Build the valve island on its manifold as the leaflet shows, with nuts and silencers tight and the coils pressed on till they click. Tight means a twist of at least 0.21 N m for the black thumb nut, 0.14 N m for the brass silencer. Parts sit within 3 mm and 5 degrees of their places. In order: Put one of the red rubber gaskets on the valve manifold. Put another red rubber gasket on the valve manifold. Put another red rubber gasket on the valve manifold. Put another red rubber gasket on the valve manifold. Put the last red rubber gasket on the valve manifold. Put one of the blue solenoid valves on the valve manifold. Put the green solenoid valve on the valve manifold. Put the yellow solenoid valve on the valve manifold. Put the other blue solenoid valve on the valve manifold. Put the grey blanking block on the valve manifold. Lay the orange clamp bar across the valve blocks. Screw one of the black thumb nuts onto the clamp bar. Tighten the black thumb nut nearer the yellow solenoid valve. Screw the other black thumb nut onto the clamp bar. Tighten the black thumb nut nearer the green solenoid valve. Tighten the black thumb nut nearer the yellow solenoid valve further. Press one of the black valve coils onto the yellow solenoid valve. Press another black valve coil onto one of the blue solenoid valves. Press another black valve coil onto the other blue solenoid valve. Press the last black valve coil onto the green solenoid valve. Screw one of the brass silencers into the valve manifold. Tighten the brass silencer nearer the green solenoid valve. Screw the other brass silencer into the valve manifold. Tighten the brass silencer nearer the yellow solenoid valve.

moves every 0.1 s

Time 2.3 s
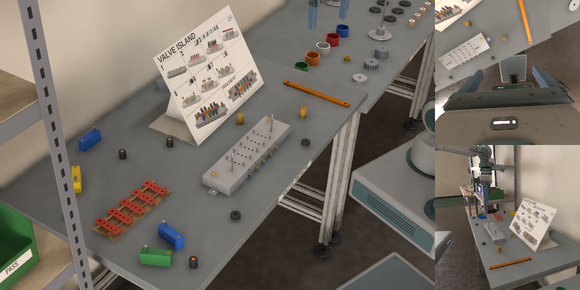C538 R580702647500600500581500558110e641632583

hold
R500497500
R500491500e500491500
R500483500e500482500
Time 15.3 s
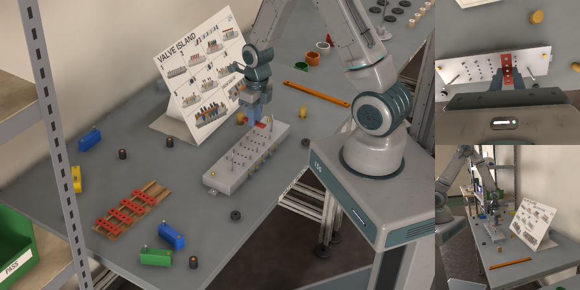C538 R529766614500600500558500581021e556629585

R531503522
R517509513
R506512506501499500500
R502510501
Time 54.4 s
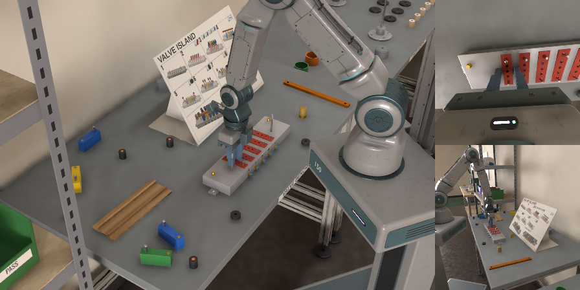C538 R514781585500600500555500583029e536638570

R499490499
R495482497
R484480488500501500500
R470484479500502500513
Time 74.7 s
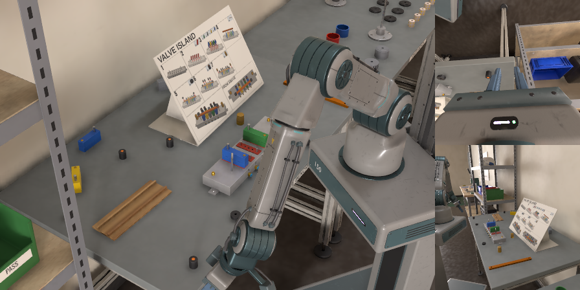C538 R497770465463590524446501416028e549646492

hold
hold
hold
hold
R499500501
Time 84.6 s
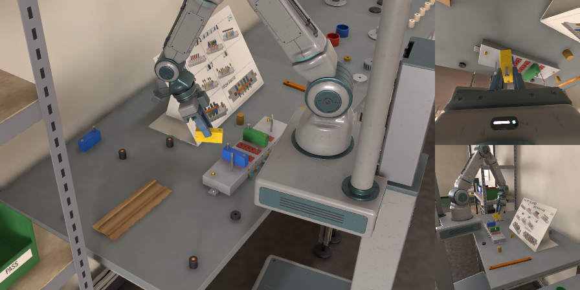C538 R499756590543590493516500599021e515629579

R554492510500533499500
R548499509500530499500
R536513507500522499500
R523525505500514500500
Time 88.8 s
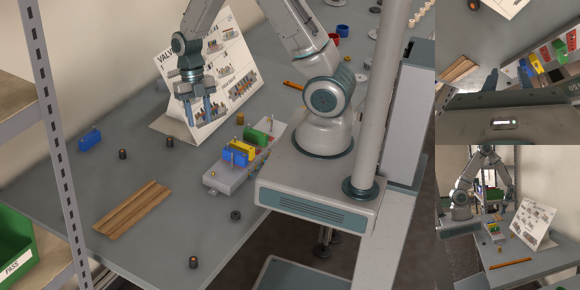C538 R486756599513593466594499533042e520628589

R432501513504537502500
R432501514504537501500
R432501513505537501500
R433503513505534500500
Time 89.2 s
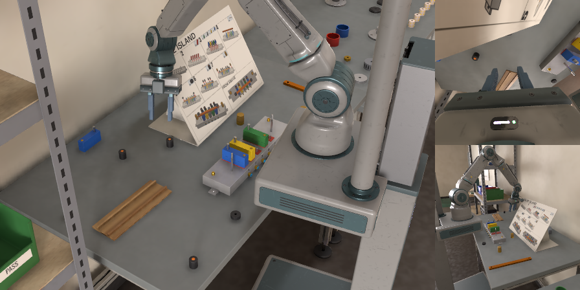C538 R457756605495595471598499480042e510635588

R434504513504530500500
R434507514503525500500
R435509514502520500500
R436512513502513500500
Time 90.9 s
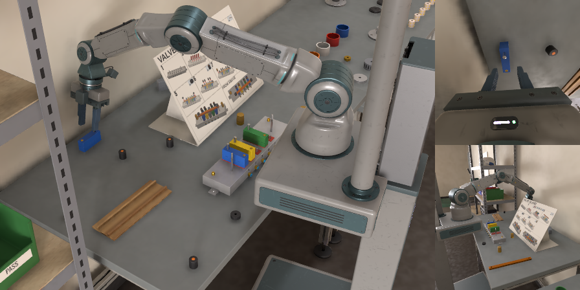C538 R404772616486597478584500446042e483677591

R499503501
R498506503
R498507502
R499507501
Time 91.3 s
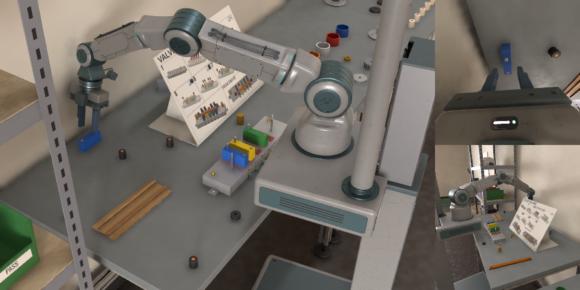C538 R404774616486597478584500446042e482680592

R500512500
R500517500
R500519500
R500517500
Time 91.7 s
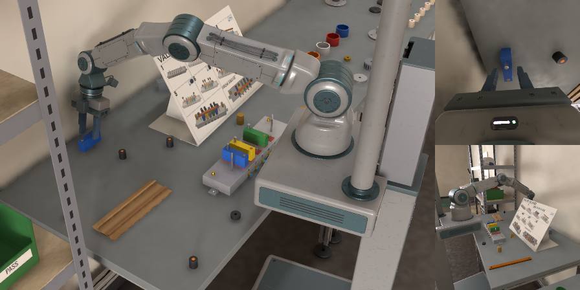C538 R404781616486597478584499446042e481684592

R500511500
R500504501
hold
R501501500
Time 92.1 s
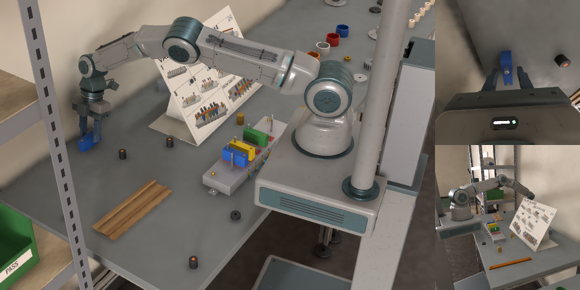C538 R404783616486597478584500446042e481686593

R500501500500500501460
R500500500500500500460
R500499500500500500469
hold
hold
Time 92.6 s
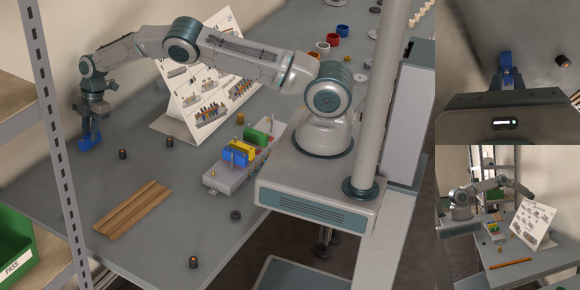C538 R404783616486597478584500446021e481686593

hold
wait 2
R504490498500499500500
R509480496500497500500
R524472489500492500500e509459487
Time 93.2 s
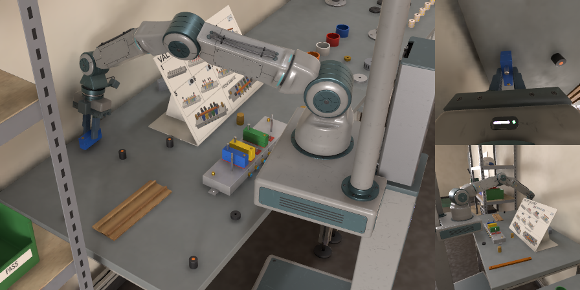C538 R405781616486597478585500447021e482681592

R539472482500486500500
R549472477500483500500
R554474476500482499500
R555474475500481499500
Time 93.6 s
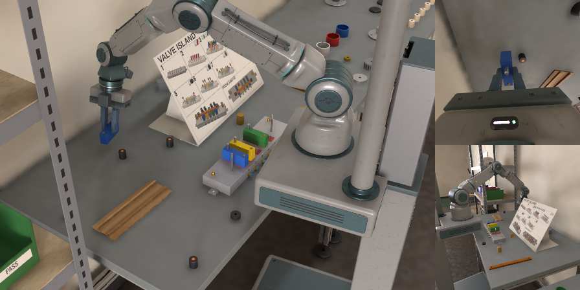C538 R424768607491597476595501468021e490658586

R556474475500480499500
R557475478500480499500
R559478483500480499500
R561481488500479499500
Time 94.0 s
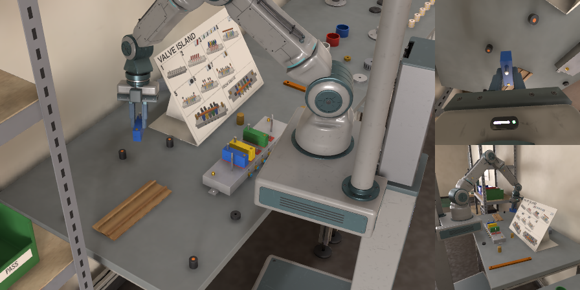C538 R449758597498597475600501496021e504639582

R563484494500478499500
R565488502500478499500
R565492509500478499500
R564496515500478499500
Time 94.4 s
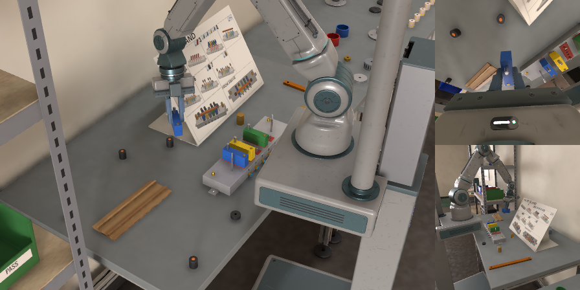C538 R472753597505597475597501524021e519627583

R563498519500479499500
R562500522500479499500
R562500522500479499500
R563500522500479499500
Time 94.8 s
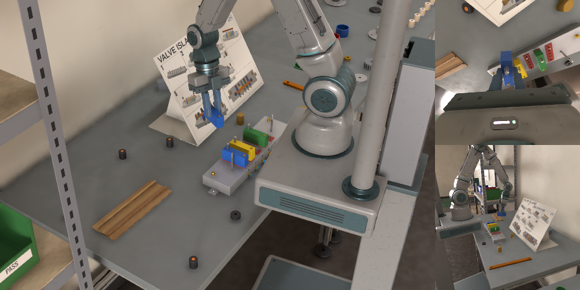C538 R502752605514597478583501556021e530621586

R562500522501479499500
R560503522501480499500
R556509520500481499500
R543522516500485499500
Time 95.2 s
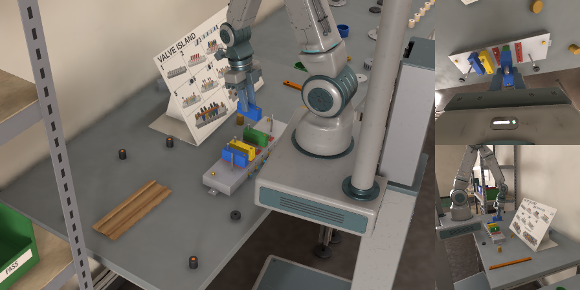C538 R527754614519597484563501578021e539619590

R529532511501490499500
R514532507501495499500
R506526503500498500500
R501516501
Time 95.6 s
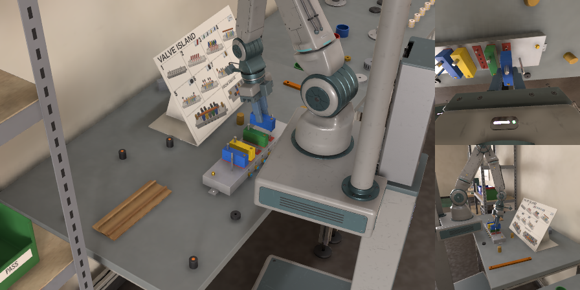C538 R535766617522597486555500583021e531625601

R500507500
R500502500
hold
hold
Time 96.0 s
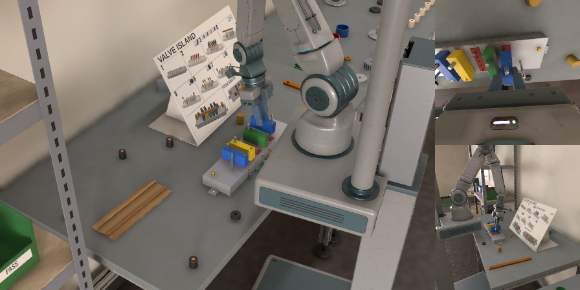C538 R535768617521597486555500583021e530627602

R500500500
hold
hold
R499502501
R499504501
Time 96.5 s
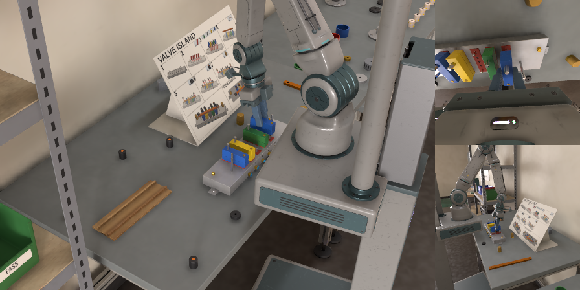C538 R535769617521597486555500583021e530627603

R500506500
R500508500
R500510500
R500511500
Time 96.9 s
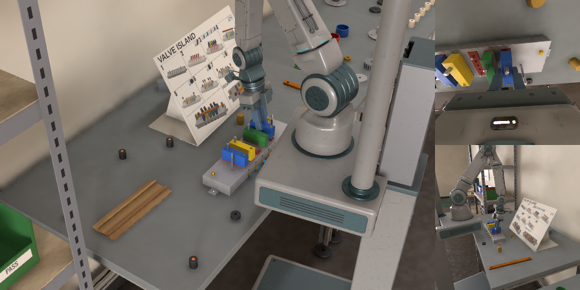C538 R535773617521597486555500583021e527630606

R500508500
hold
hold
R501500500500499500510
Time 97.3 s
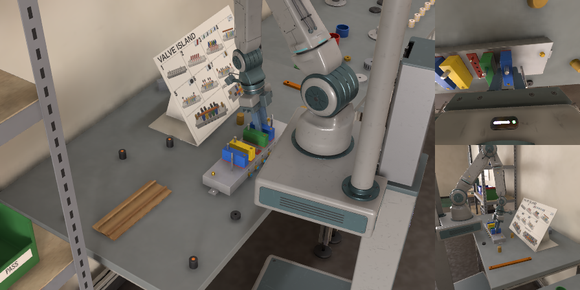C538 R535774617521597486555500583021e526631607

R501500500500499500507
hold
hold
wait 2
R499489500
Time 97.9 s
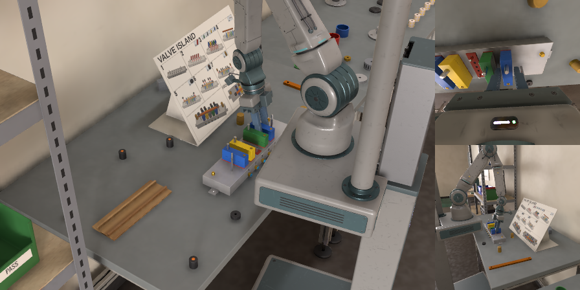C538 R535774617521597486555500584028e526631607

R497477503
R491467511501496501500
R483463522501493502514
R476460530501490502500
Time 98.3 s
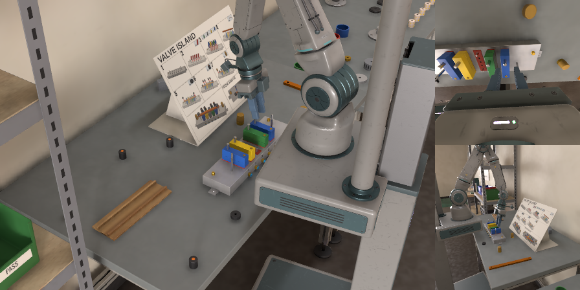C538 R531762622520597488550500586033e534623598

R472458535502488502500
R470457537502487503500
R470458538501487503500
R470458538501487503500
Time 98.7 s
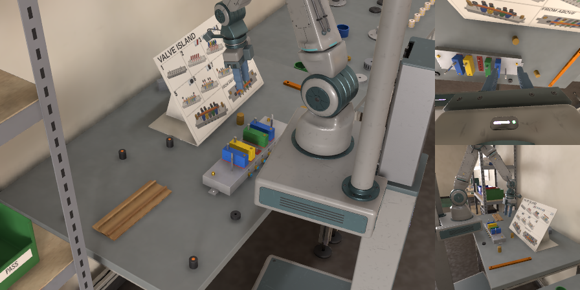C538 R519744637518598494534500594042e540619594

R470458538501487503500
R470458537501487504500
R469459538501488504500
R467462539500487504500
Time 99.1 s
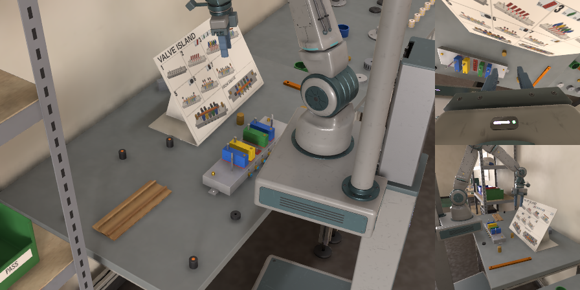C538 R508728651514599498518500598042e542619595

R465466540500486504500
R462471543500485504500
R460477545500484504500
R458487545500484505500
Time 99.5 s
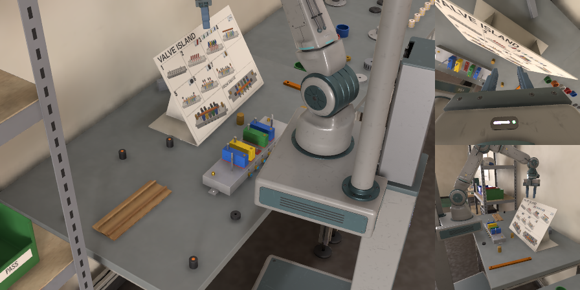C538 R491712671509600500494500600042e535625604

R457497545500484505500
R460512541500485505500
R465526535499486504500
R475537525500490503500
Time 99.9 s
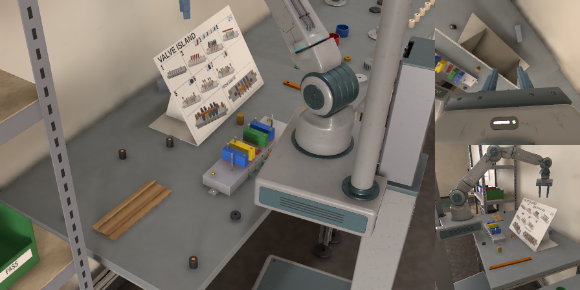C538 R474716688502600500472501596042e526640620

R485543516500494502500
R493540507
R497532502
R499518500
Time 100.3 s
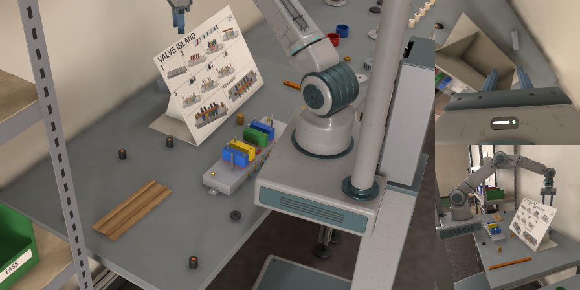C538 R470732692501600500467500594042e522648626

hold
hold
hold
B504500500
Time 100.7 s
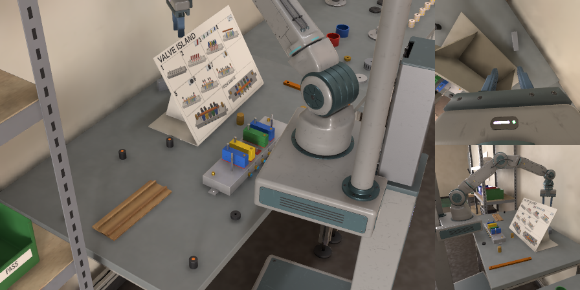C538 R470733692500600500467500594042e522649626

B513500500
B522500500
R498502501500500500500 B521500500
hold
